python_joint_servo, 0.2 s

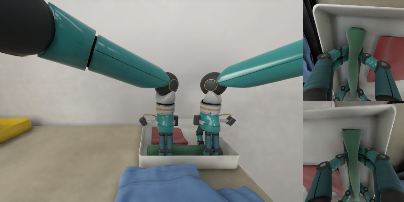R joints 88 49 -90 81 91 -67 -130, 529 -186 24, 0 0 -100, -100 -1 0, 16, tips 0 -18 145, 12 16 147, -12 15 146. L joints 97 14 -95 55 99 -69 -121, 526 -43 24, 0 0 -100, 100 -1 0, 16, tips 0 17 145, 12 -16 147, -12 -16 147. Torso joints 469. Base. Head 0 14. Camera 201 0 289, 97 0 -25, 0 -100 0
right.servo_j([1.532, 0.855, -1.579, 1.412, 1.580, -1.177, -2.272])
right.gripper.move(0.016)
right.move_thumb(0.000, -0.018, 0.145)
right.move_index(0.012, 0.016, 0.147)
right.move_middle(-0.012, 0.015, 0.146)
left.servo_j([1.701, 0.250, -1.665, 0.952, 1.725, -1.204, -2.119])
left.gripper.move(0.016)
left.move_thumb(0.000, 0.017, 0.145)
left.move_index(0.012, -0.016, 0.147)
left.move_middle(-0.012, -0.016, 0.147)
torso.move(0.469)
base.move(0.000, 0.000, 0.000)
head.move(0.002, 0.250)

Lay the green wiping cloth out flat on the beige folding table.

right.servo_j([1.538, 0.862, -1.575, 1.420, 1.583, -1.184, -2.270])
right.gripper.move(0.015)
right.move_thumb(0.000, -0.017, 0.146)
right.move_index(0.012, 0.015, 0.147)
right.move_middle(-0.012, 0.015, 0.147)
left.servo_j([1.706, 0.254, -1.661, 0.955, 1.726, -1.210, -2.119])
left.gripper.move(0.014)
left.move_index(0.012, -0.015, 0.147)
left.move_middle(-0.012, -0.015, 0.147)
